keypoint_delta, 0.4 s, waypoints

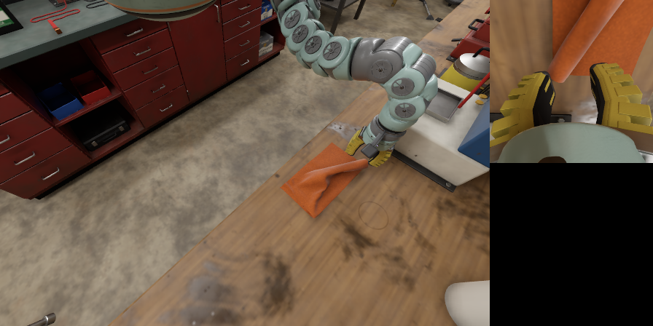R 319 457 310, 0 100 1, -82 -1 57, 38. Camera 522, 0 85 52, 100 0 0

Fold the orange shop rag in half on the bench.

R508500498488500481512501518
